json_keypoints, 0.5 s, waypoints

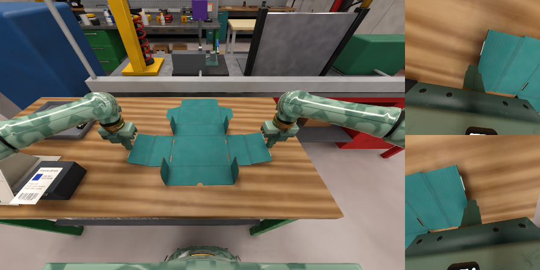R 503 -283 38, 1 -1 -100, 1 -100 1, 0. L 493 308 38, 0 0 -100, 1 -100 0, 0. Base. Head 0 48. Camera 150 0 497, 67 0 -75, 0 -100 0
{"right": {"points": [502.2, -281.8, 158.2, 502.8, -272.8, 38.2, 503.0, -292.8, 38.3]}, "left": {"points": [492.5, 307.3, 158.2, 492.9, 297.7, 38.2, 492.6, 317.7, 38.2]}, "base": [0.0, 0.0, 0.000], "head": [0.001, 0.843]}

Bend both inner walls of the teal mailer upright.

{"right": {"points": [501.7, -246.6, 193.6, 502.2, -236.5, 73.6, 502.5, -256.5, 73.6]}, "left": {"points": [493.6, 271.2, 194.1, 493.7, 258.3, 74.2, 493.4, 283.3, 74.1]}, "base": [0.0, -0.1, 0.000]}
